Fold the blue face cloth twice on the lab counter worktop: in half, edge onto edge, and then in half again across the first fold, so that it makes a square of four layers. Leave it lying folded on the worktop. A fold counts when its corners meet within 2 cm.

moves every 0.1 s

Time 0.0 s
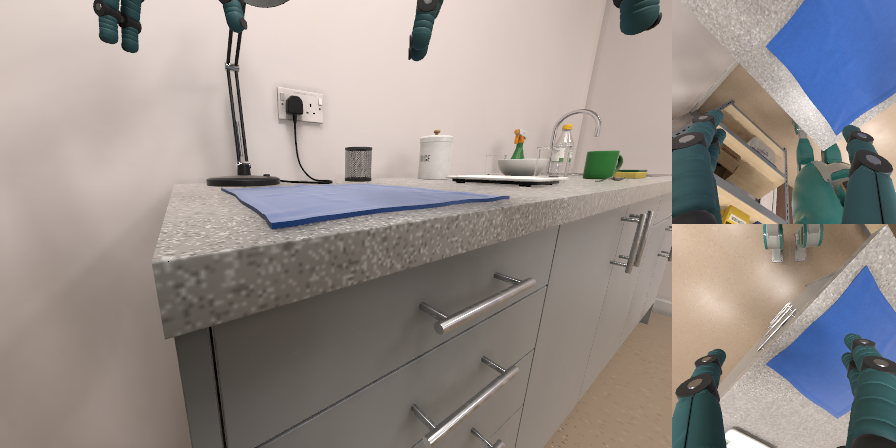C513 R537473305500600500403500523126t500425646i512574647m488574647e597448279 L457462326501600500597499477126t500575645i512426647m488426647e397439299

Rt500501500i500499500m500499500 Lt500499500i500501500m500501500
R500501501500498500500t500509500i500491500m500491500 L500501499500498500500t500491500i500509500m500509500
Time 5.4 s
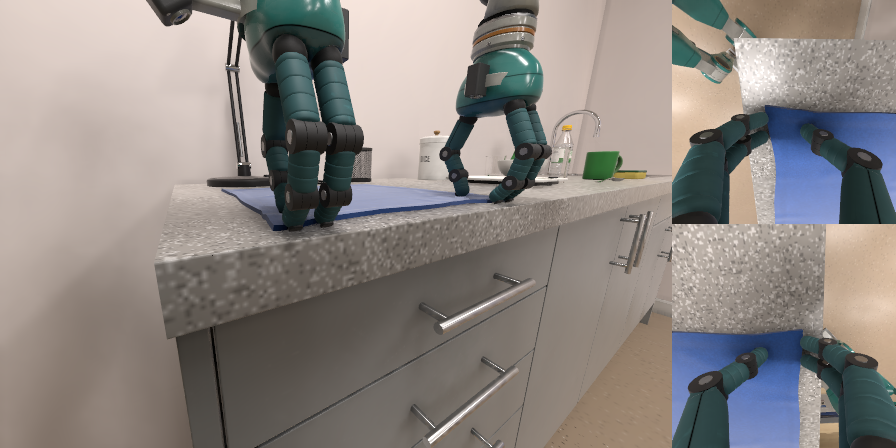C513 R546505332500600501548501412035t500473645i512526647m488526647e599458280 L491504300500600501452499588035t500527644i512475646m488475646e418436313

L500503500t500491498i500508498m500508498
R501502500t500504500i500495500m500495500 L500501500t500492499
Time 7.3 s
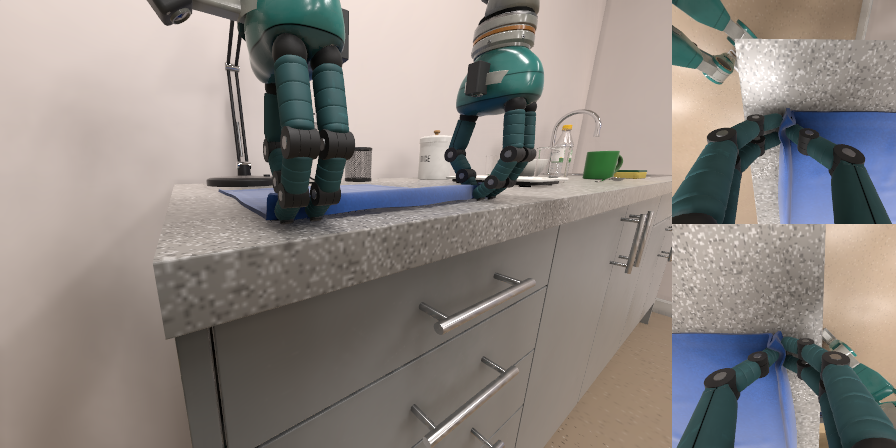C513 R546505331500600500548500412001t500486646i512505647m488504647e599458280 L491504300500600500452500588003t500511643i512491644m488491645e418436313

R504487495 L503486495t500495499i500504499m500504499
R505476491e505485494 L505476492
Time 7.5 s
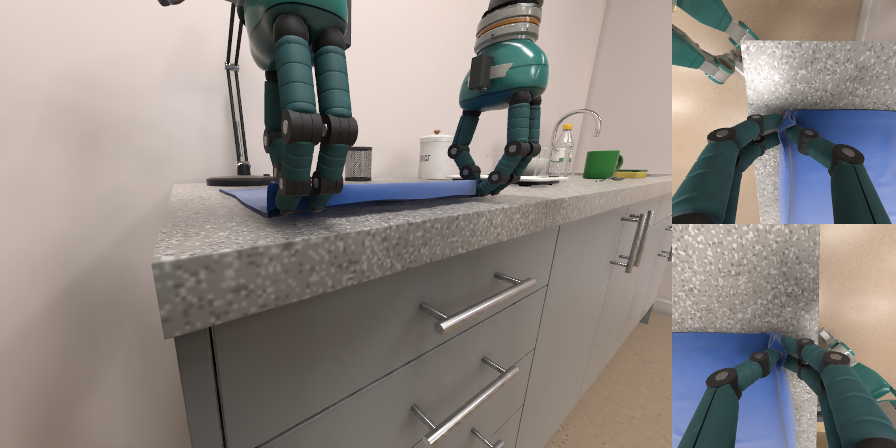C513 R548503328500600500549500413000t500487646i512505647m488505647e602458278 L494502296500600500451500587003t500510643i512491645m488491645e421436309

R508469486e508481491 L508470486t500495498i500505499
R512468480e513482487 L511468480t500494498m500505498
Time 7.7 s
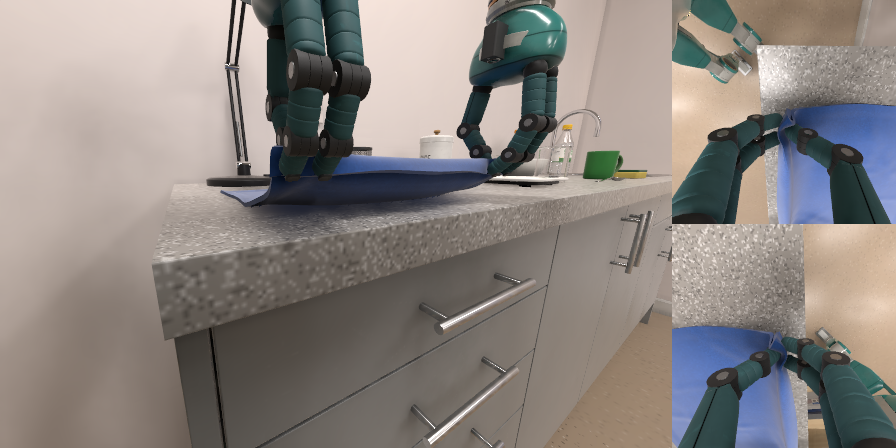C513 R549498326500600500549500413000t500488646i512505647m488505647e603454276 L495497295500600500451500587002t500510643i512491645m488491645e422432308

R513472477 L513472477m500506498
R513476476 L513477477i500505498
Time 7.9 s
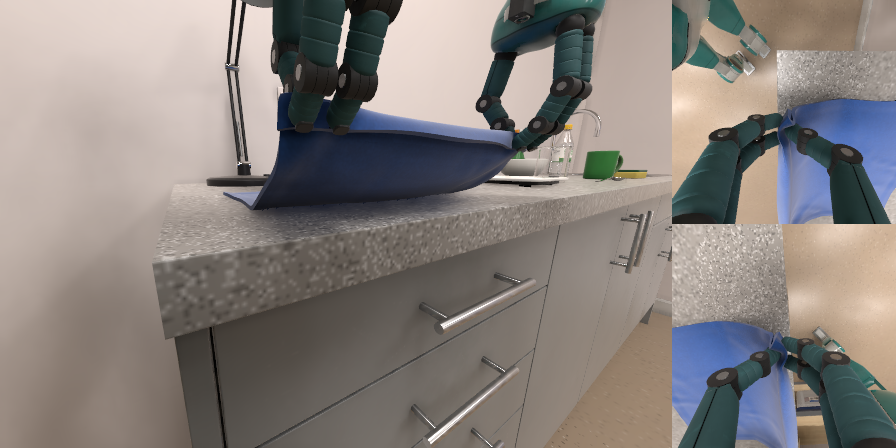C513 R552491322500600500549500413000t500488646i512505647m488505647e607450273 L497490290500600500451500587002t500510643i512491645m488491645e426428307

R511483481 L510483481i500506498
R507490488 L506489488
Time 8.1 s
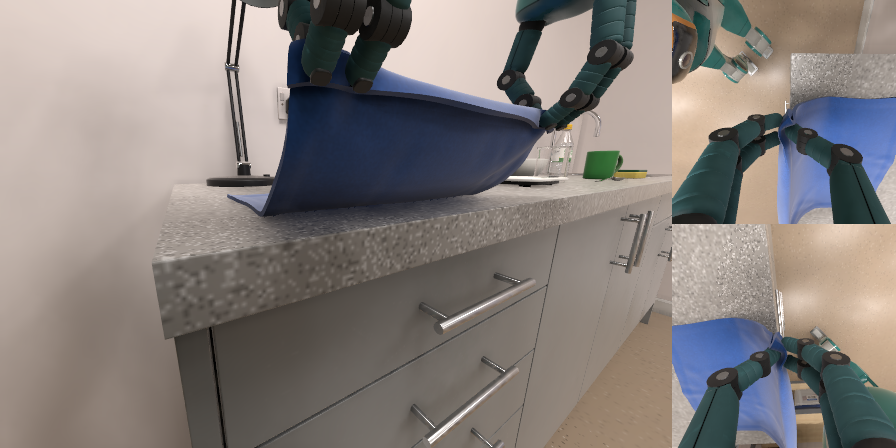C513 R555487317500600501549501413000t500488646i512505647m488505647e610448270 L500486285500600500452500587002t500510644i512491645m488491645e429425306

R503495494 L503495494m500506498
Lt500493497
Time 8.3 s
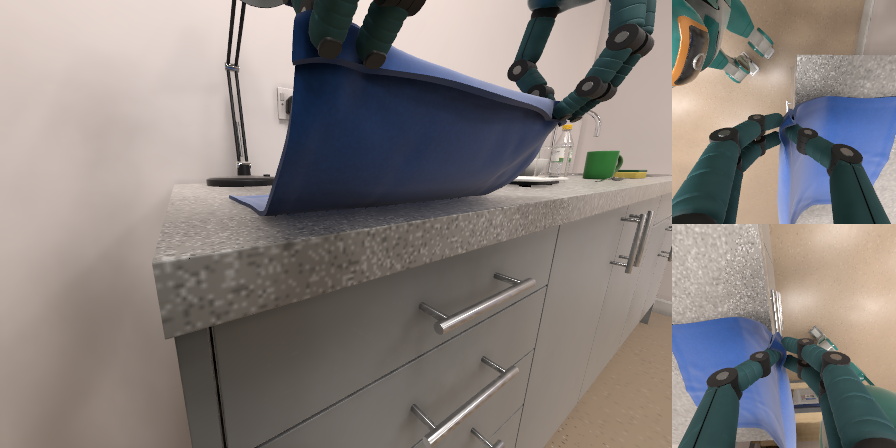C513 R556485314500600500549500413000t500488646i512505647m488505647e611448269 L501484283500600500452500587002t500510644i512491645m488491645e430424306

hold
hold
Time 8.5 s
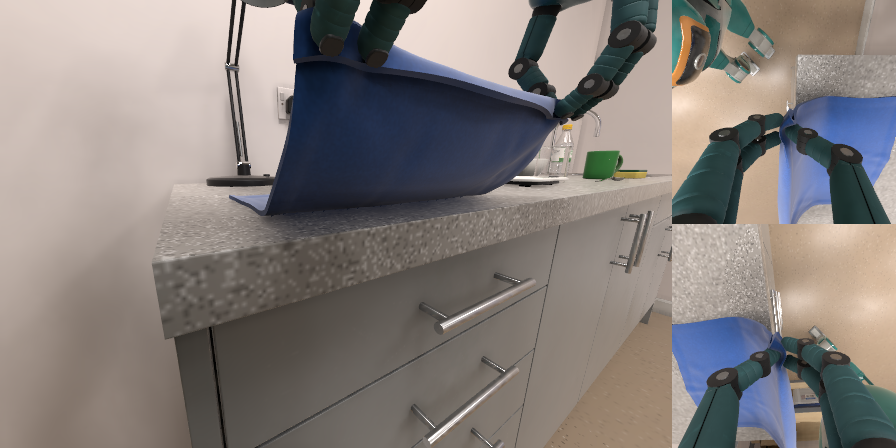C513 R556485314500600500549500413000t500488646i512505647m488505647e611448268 L501484282500600500452500587002t500510644i512491645m488491646e431424306

R497499506 L497499506
R494499513 L493498513
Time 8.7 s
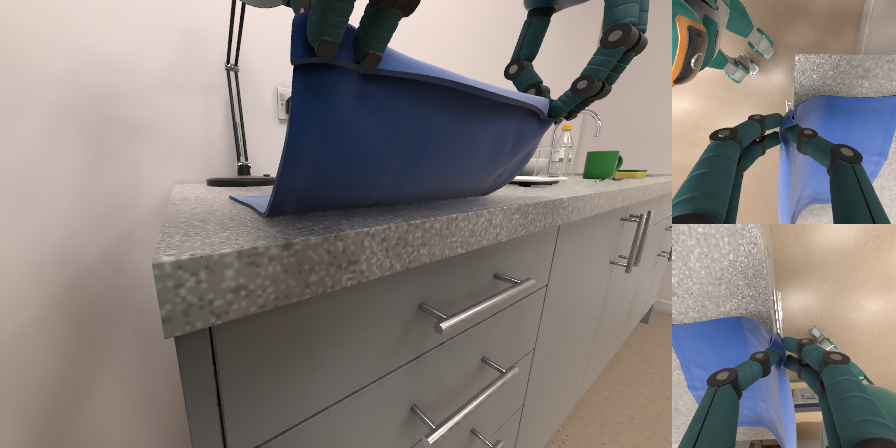C513 R555484316500600500549500413000t500488646i512505647m488505647e610448269 L500483284500600500452500587002t500510644i512491645m488491646e430424306

R487499524500501500500 L486499525500499500500
R482500533 L481500535
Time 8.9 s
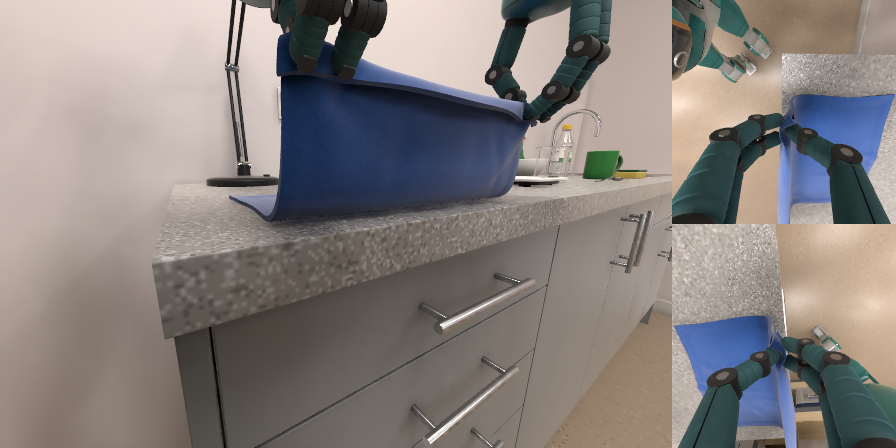C513 R552484322500600500548500412000t500488646i512505647m488505647e606448273 L497483290500600500451500587002t500510644i512491645m488491646e425426306

R480507536 L479506538500499500500e473512498
R481515535 L479513537e476513498
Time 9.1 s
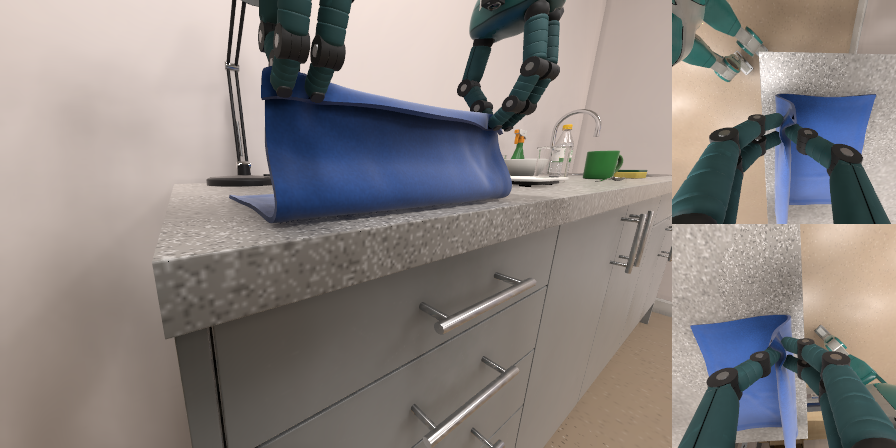C513 R548486330500600499548499412000t500488646i512505647m488505647e599448278 L492485299500600499450501587002t500510644i512491645m488491646e420429306

R482520533501501500500 L481520535
R483523531 L482524532501499500500
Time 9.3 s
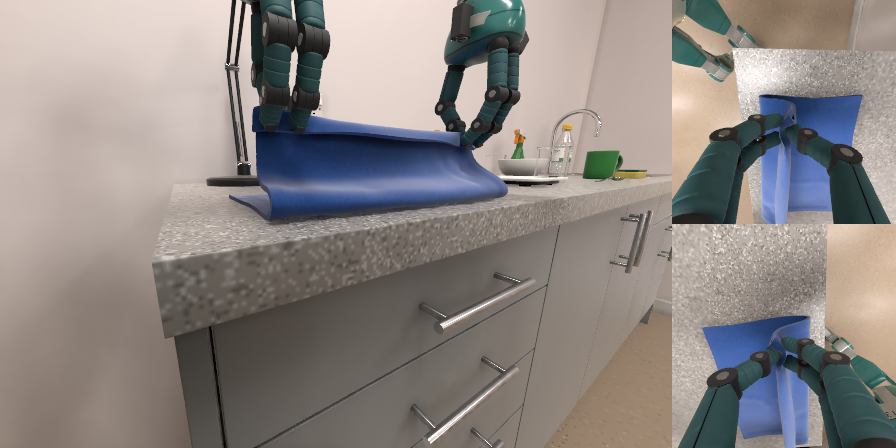C513 R544491337500600499547500412000t500488646i512505647m488505647e592450282 L488490306500600499450501587002t500510644i512491645m488491646e414433306

R485524528 L484524528
R487522524 L486521525
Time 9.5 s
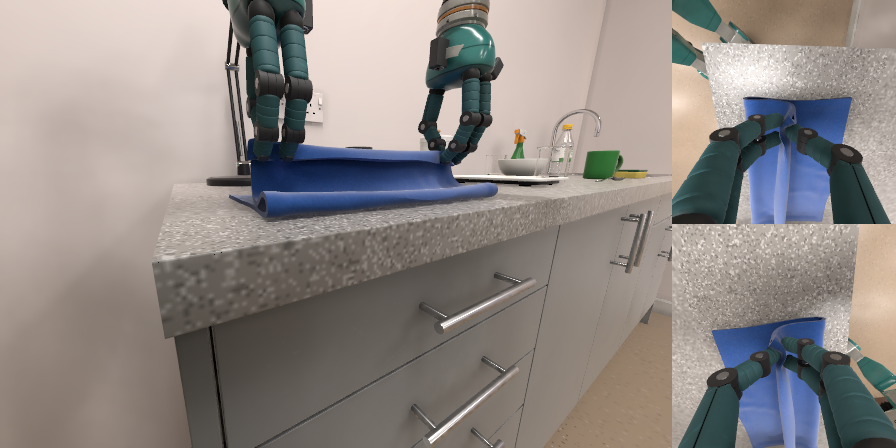C513 R540496343500600499547500412000t500488646i512505647m488505647e586453285 L485495312501600500449500586002t500510644i512491645m488491646e411436306

R490517519501501500500 L489517520500499501500
R492513514 L492514514
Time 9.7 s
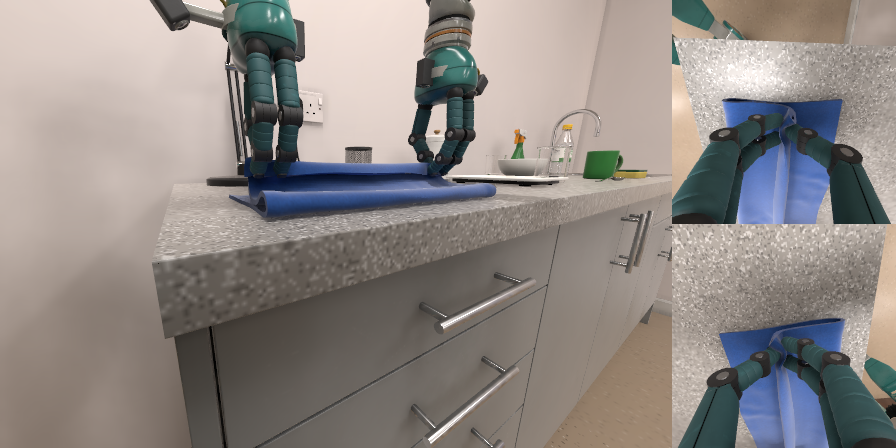C513 R538499347500600500547500412000t500488646i512505647m488505647e582455287 L482498317500600499449501586002t500510644i512491645m488491646e409439306

R495510509 L494510509
R497506505 L496506506
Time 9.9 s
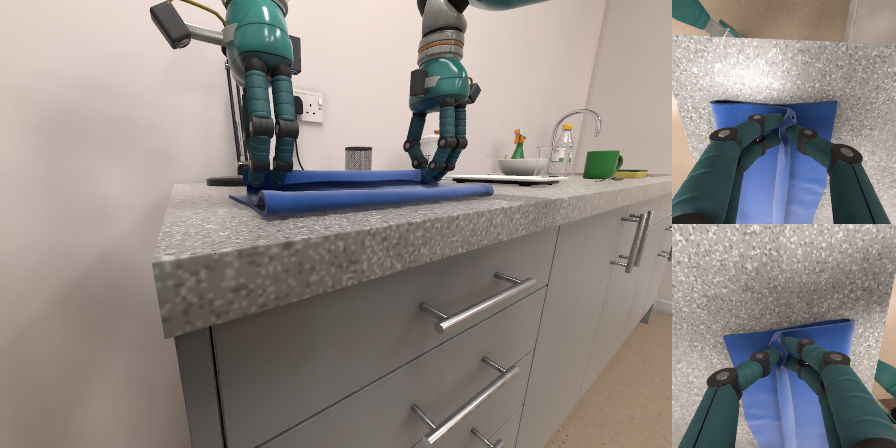C513 R537501349500600500547500411000t500488646i512505647m488505647e579456288 L481500318500600499449500586002t500510644i512491645m488491646e408440306

R499502502
L500501500
hold
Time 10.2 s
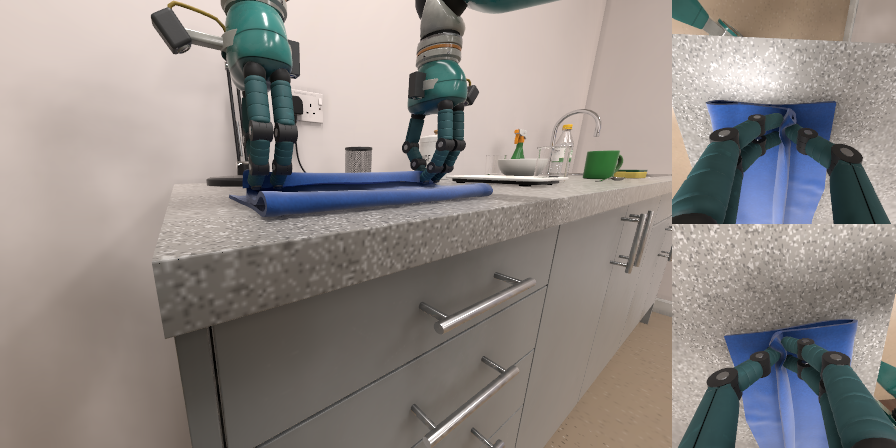C513 R537502349500600500547500412000t500488646i512505647m488505647e579456288 L481501319500600500449500586002t500510644i512491645m488491646e408441306

R500500501
L500500500
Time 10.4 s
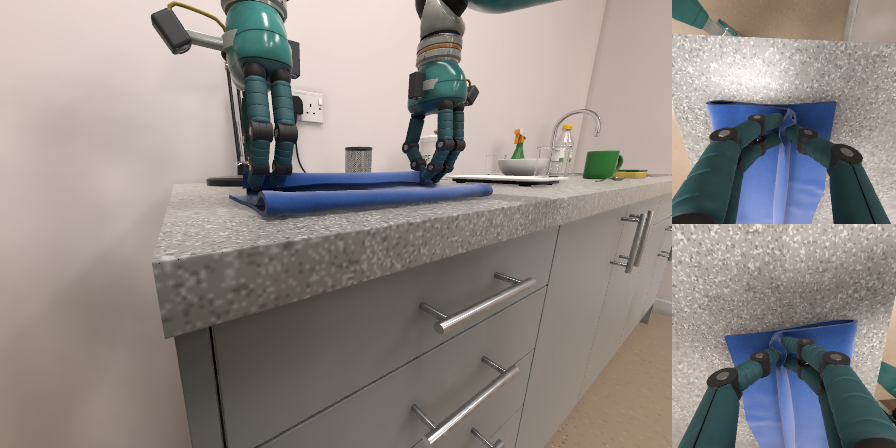C513 R537502349500600500547500412000t500488646i512505647m488505647e579456288 L481501319500600500449500586002t500510644i512491645m488491646e408441306

R500500500
hold
R499500501 L499500502
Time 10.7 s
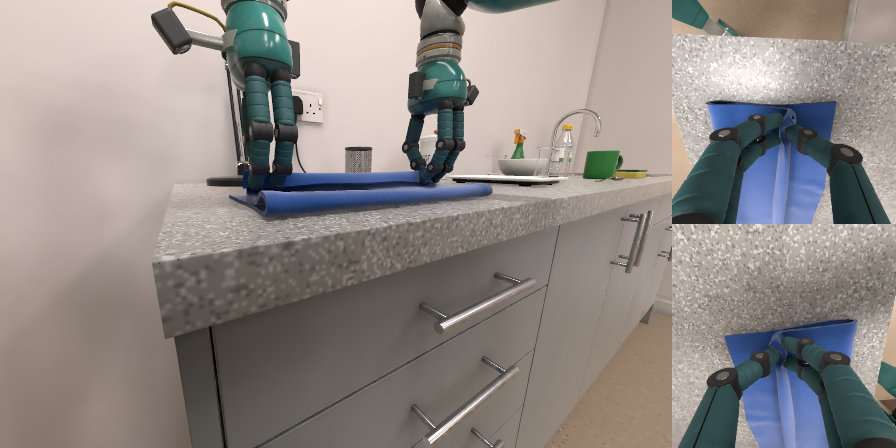C513 R537502349500600500547500412000t500488646i512505647m488505647e579456288 L481501319500600500449500586002t500510644i512491645m488491646e408441306

R498500503 L498500503
hold
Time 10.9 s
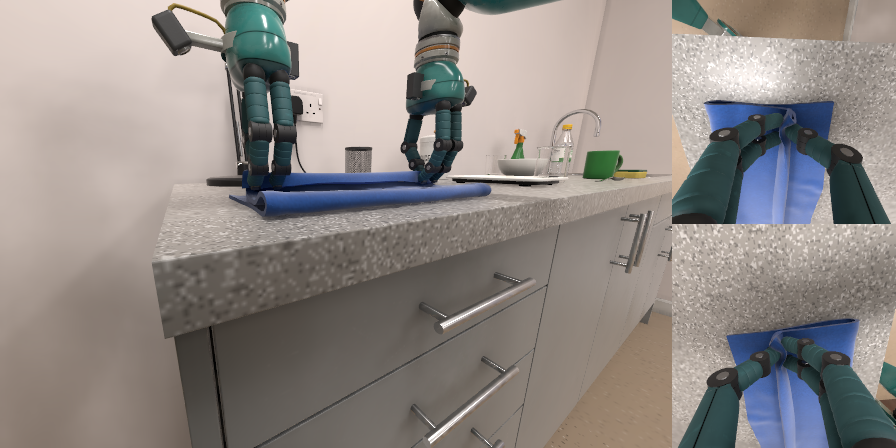C513 R537502350500600500547500412000t500488646i512505647m488505647e578456289 L481501319500600500449500586002t500510644i512491645m488491646e408441306

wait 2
Rt500512495i500491496
Rt500505497i500500498m500499498 Lt500499499i500500499m500500499
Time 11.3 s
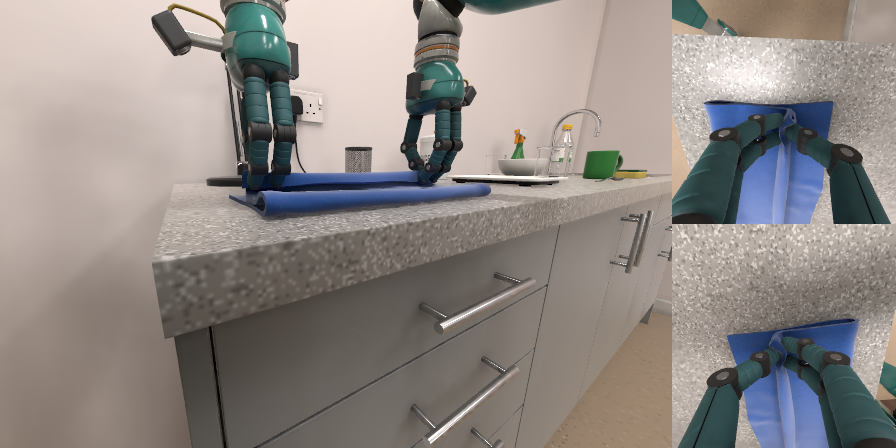C513 R536502350500600500547500412000t500488646i512505647m488505647e577456289 L481501320500600500449500586002t500510644i512491645m488491646e408441306

Rt500490499i500515500m500515500 Lt500509501i500490501m500490501
Rt500480500i500525500m500521500 Lt500516502i500484501m500484501
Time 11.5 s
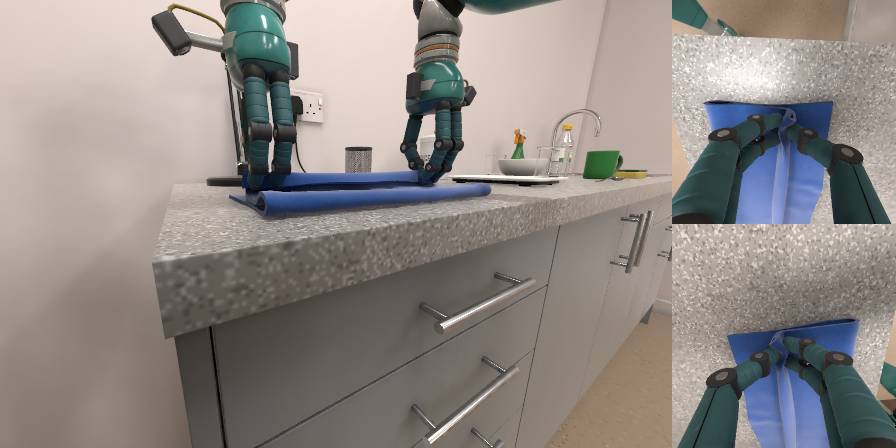C513 R537502350500600500547500412004t500487645i512508646m488507647e577456289 L481501320500600500449500586005t500512644i512489645m488489646e408441306

Rt500478500i500525500m500521500 Lt500517502i500484501m500483501
Rt500486500i500517500m500518500 Lt500511501m500489500
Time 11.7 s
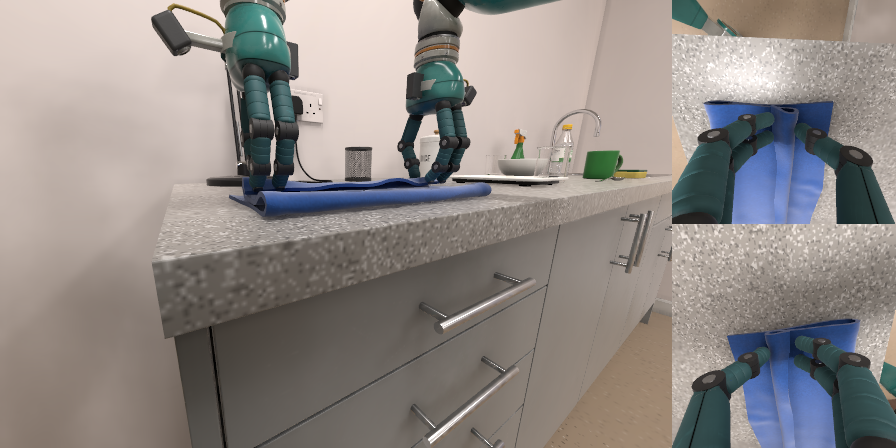C513 R537502350500600500547500412027t500476646i512520647m488518647e577456289 L481501319500600500449500586022t500520645i512481646m488481646e408441306

Lt500504500i500495500m500495500
Rt500499500 Lm500499500
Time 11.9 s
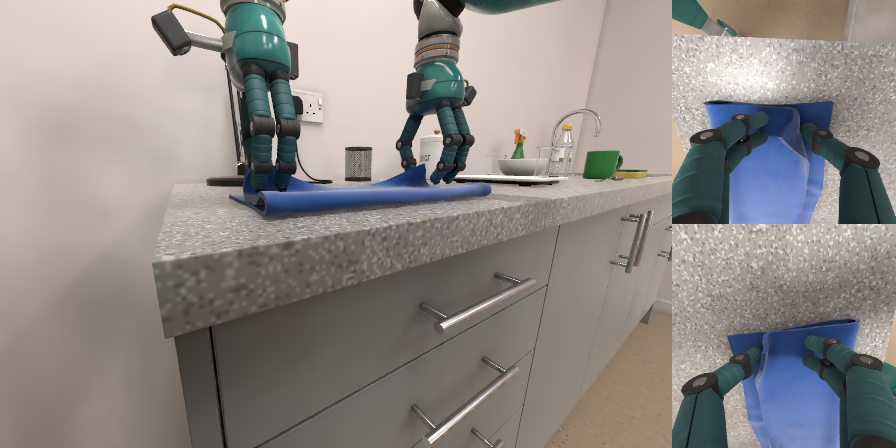C513 R537502350500600500547500411047t500467645i512531647m488530647e578456289 L481501319500600500449500586036t500527646i512474646m488474646e408441306

hold
R500497501 L500498501
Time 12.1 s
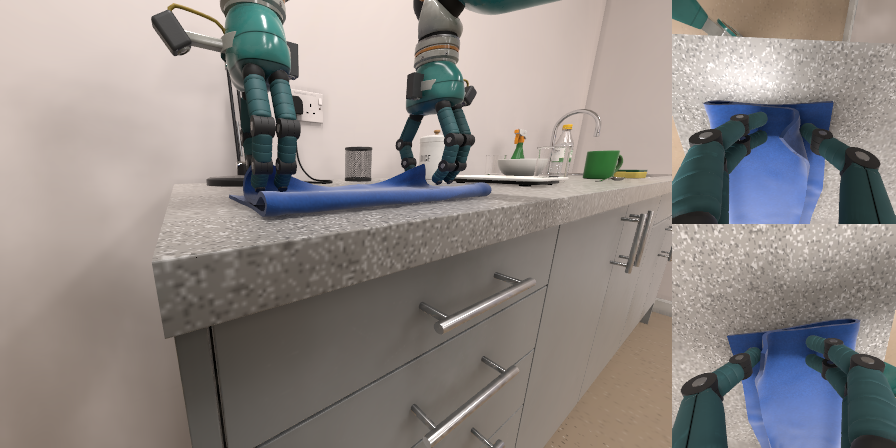C513 R537502350500600500547500411049t500466646i512532647m488532647e577456289 L481501319500600500449500586036t500527645i512474646m488474647e408441306

R499493501500501500500 L499494501
R498487502500504500500e494490500 L499489502
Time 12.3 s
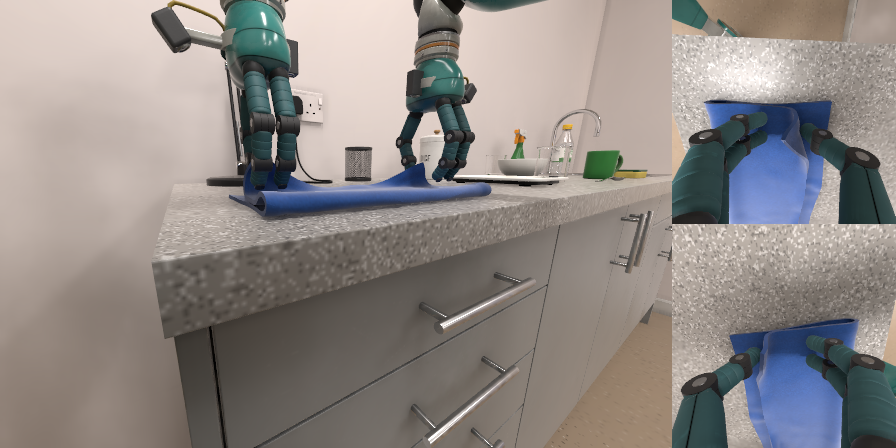C513 R536500350500600500546500411049t500466646i512532647m488532647e577456289 L480500320500600500449500586036t500527645i512474646m488474647e407440306

R497482502500507500500e492485499 L498485502
R492479497501511500500e493486500 L493484498
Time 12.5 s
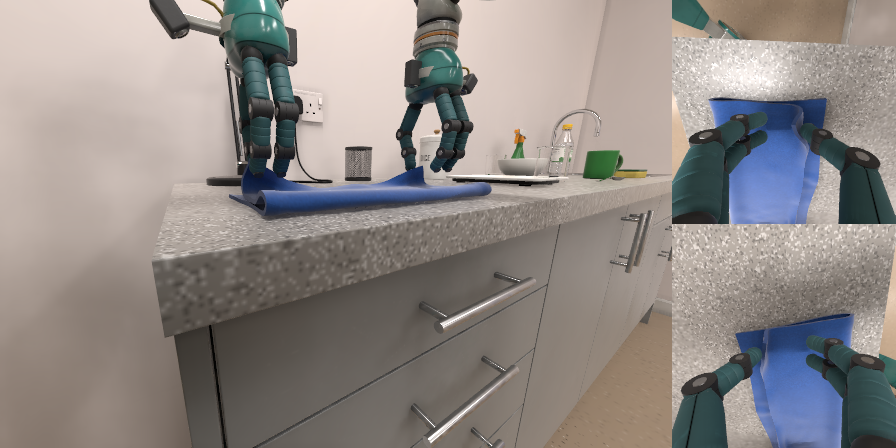C513 R536497351500600500543500410049t500467646i512532647m488532647e575452289 L480497320500600500449500586036t500527645i512474646m488474647e407439305

R486480492501515500500 L488484494
R482484487501517501500 L485487491
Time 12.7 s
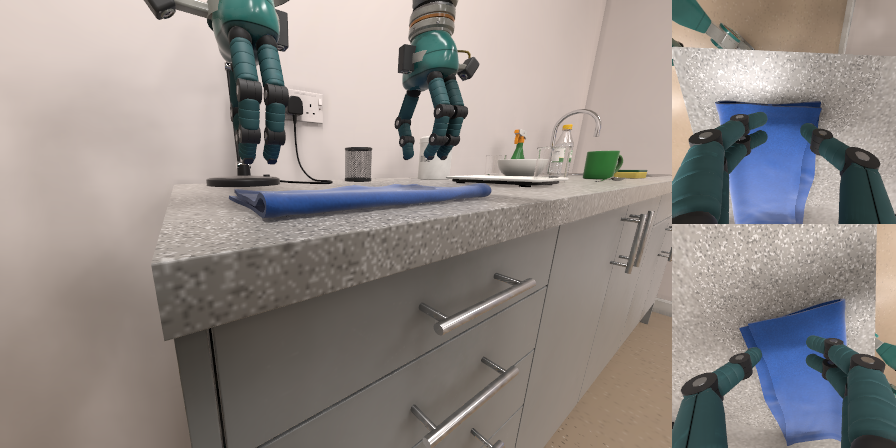C513 R533492349500600501531501405049t500467646i512532647m488532647e574450288 L477493319500600500449500586036t500527645i512474646m488474647e405438303

R481487484501517501500 L484490489
R481491483500516500500 L484491488
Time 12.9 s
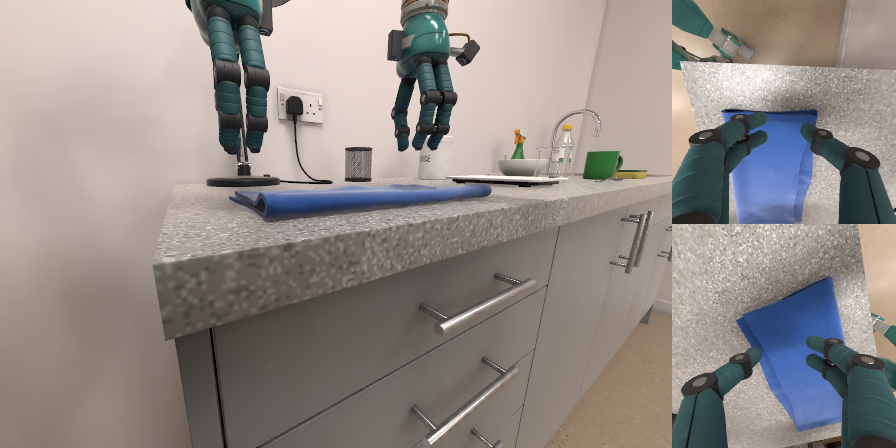C513 R529489346499600502518502402049t500467646i512532647m488532647e575449288 L474491317500600500449500586036t500527645i512474646m488474647e401438301

R479494483500516500500 L483491487
R477496483501516500500 L482492487
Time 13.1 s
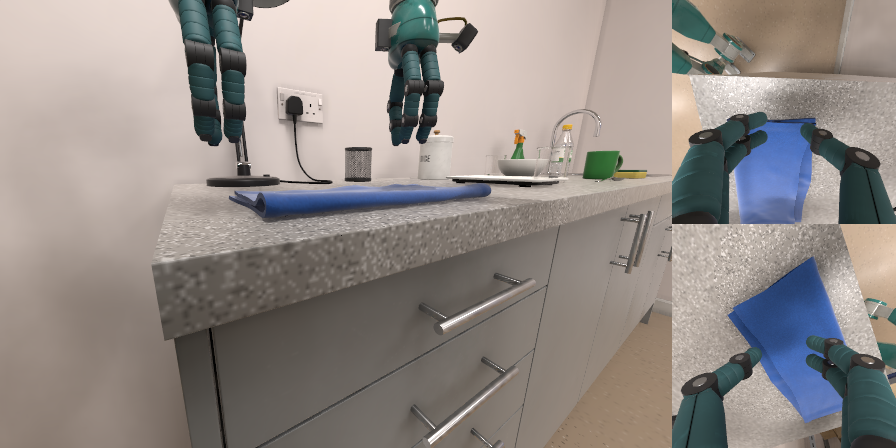C513 R524488342500600502506502400049t500467646i512532647m488532647e574448288 L470489314500600500449500586036t500527645i512474646m488474647e398437298

R477497483501517500500 L483493487
R478498483501517501500 L483494487500499500500
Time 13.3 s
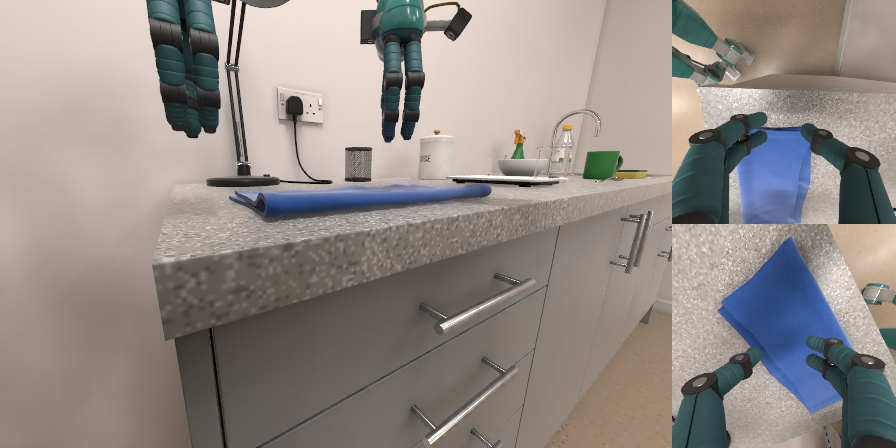C513 R519487338501600504493504400049t500467646i512532647m488532647e573447288 L466487311500600500449500586036t500527645i512474646m488474647e394437295

R478499483500517501500e494494499 L482494487
R477500483500517500500 L482494487
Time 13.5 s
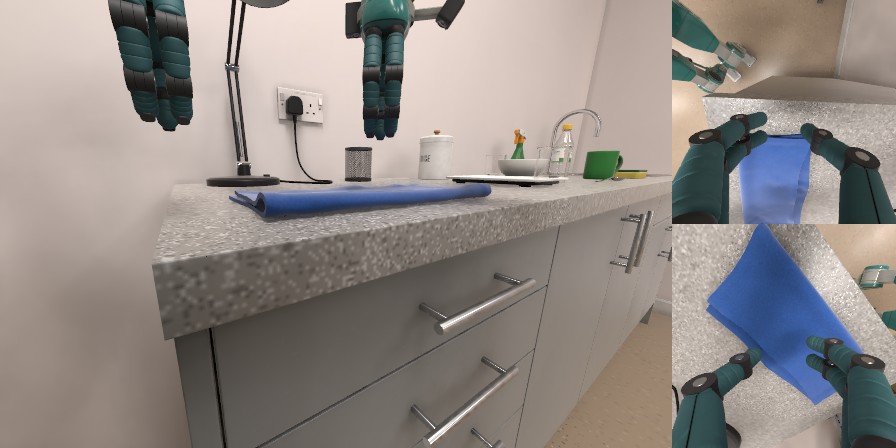C513 R515487335500600504483504402049t500467646i512532647m488532647e571446288 L463486308500600500448500586036t500527645i512474646m488474647e390437292

R476500483501516500500 L483494486
R476501483501516500500 L483494486
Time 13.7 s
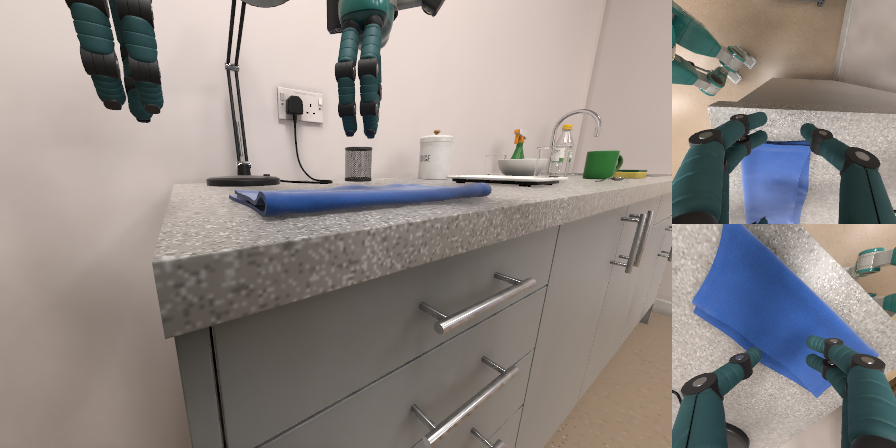C513 R509487330502600505468505405049t500467646i512532647m488532647e569445288 L458484305500600500448500586036t500527645i512474646m488474647e387438288

R477501484500517500500 L483494487
R477501484500517500500 L483494487
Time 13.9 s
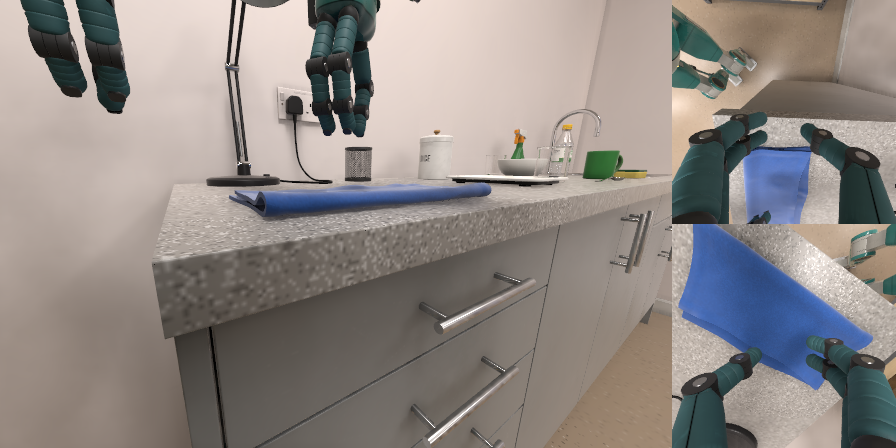C513 R504487327502600505456505410049t500467646i512532647m488532647e566444288 L455483302500600500448500586036t500527645i512474646m488474647e383438284

R477501484501517500500 L483494487
R477501484501516499500 L483494486
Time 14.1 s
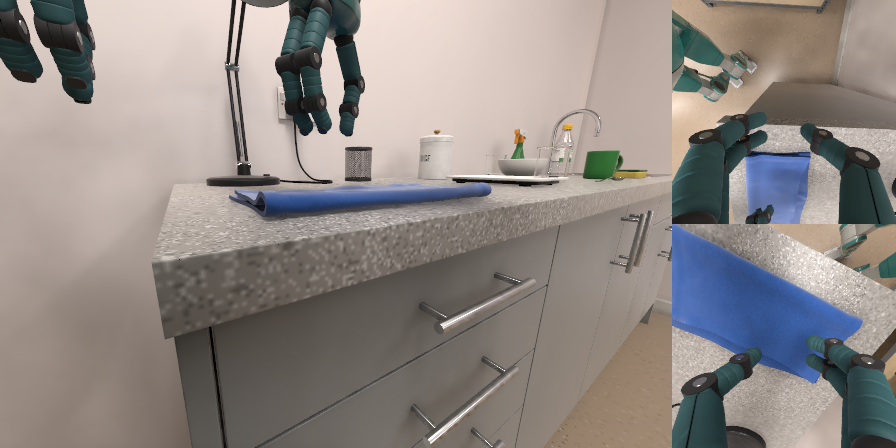C513 R499487323503600505444506417049t500467646i512532647m488532647e562444288 L451482299500600500448500586036t500527645i512474646m488474647e380439280

R477501484500516499500 L483494486
R477501484500517500500e482493498 L482495487
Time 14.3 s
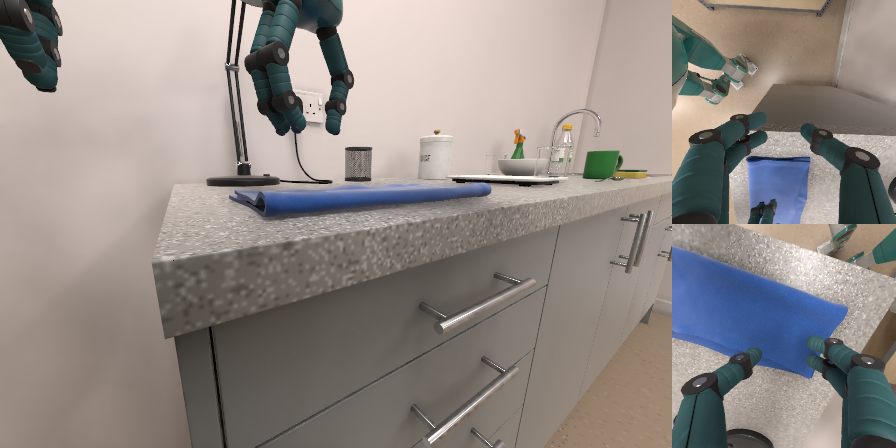C513 R495487321505600505437507422049t500467646i512532647m488532647e558443288 L448481296500600500448500586036t500527645i512474646m488474647e377440276

R478501484501517500500 L483495487
R480501486501516499500 L485495488
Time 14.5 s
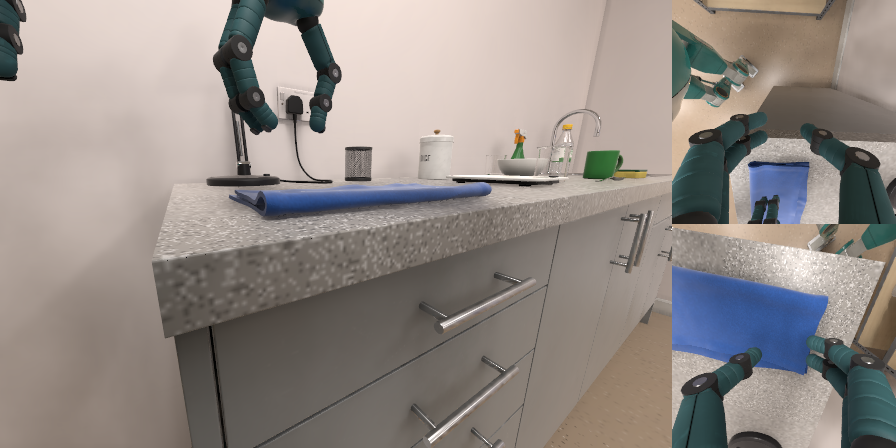C513 R489487316506600505425508434049t500467646i512532647m488532647e554441288 L443479293500600500448500586036t500527645i512474646m488474647e375441272

R483501488500515500500 L488495490
R489501492500511500500 L491497494
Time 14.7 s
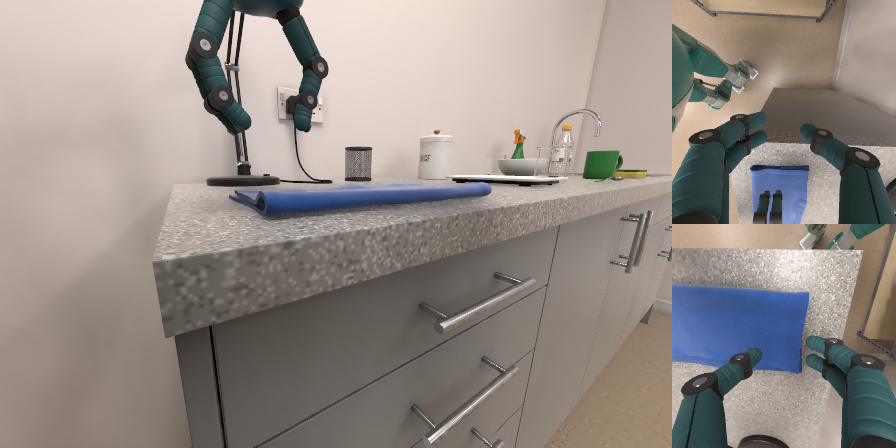C513 R483486316507600505418508444049t500467646i512532647m488532647e548439289 L438477293500600500449500586036t500527645i512474646m488474647e370441272

R494500496500506500500 L496498497
R497500499500503500500 L498499499
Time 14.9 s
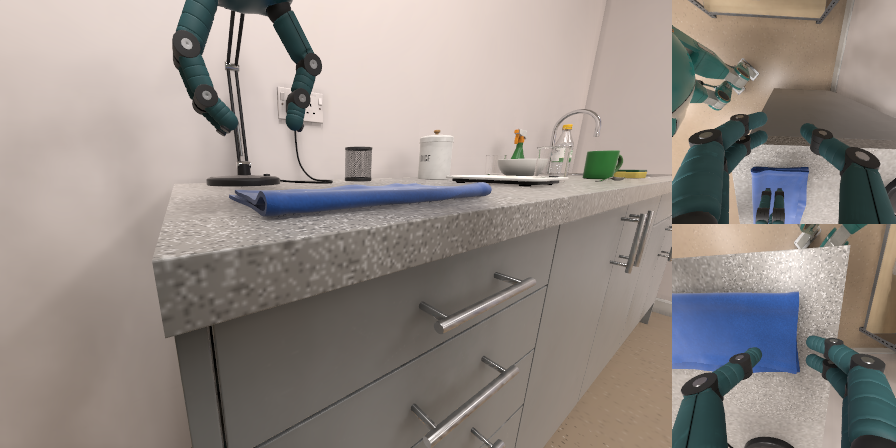C513 R481487315507600504415509448049t500467646i512532647m488532647e547439289 L437477292500600500449500586036t500527645i512474646m488474647e370441271

hold
hold
